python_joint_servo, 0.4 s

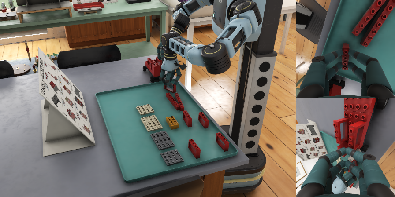R joints 40 46 -71 139 -158 67 66, 390 -13 874, 54 48 -70, -73 -16 -67, 0, tips 19 -4 131, 19 6 130, -19 4 131, -19 -6 131. L joints 62 50 -83 122 -112 87 110, 372 148 807, 0 0 -100, 78 62 0, 10, tips 18 13 130, 19 -13 130, -19 -14 131, -19 12 130. Torso joints 652. Base. Camera 574 1417 1510, -6 -85 -52, -100 9 -3
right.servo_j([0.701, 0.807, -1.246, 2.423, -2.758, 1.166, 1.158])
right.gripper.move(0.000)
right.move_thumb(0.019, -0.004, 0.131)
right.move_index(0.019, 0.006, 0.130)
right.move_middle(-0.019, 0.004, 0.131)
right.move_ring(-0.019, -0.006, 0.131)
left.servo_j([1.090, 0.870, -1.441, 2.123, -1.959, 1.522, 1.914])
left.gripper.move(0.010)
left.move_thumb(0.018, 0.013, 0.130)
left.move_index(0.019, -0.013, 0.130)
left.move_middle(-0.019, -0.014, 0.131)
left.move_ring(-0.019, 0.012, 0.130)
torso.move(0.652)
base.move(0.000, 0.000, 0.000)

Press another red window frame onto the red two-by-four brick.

right.servo_j([0.699, 0.807, -1.247, 2.418, -2.757, 1.161, 1.158])
right.move_thumb(0.019, 0.009, 0.124)
right.move_index(0.019, -0.012, 0.120)
right.move_middle(-0.019, -0.015, 0.120)
right.move_ring(-0.019, 0.013, 0.120)
left.servo_j([1.093, 0.870, -1.438, 2.125, -1.954, 1.527, 1.915])
left.gripper.move(0.000)
left.move_thumb(0.018, -0.010, 0.118)
left.move_index(0.019, 0.020, 0.109)
left.move_middle(-0.019, 0.020, 0.109)
left.move_ring(-0.019, -0.022, 0.108)
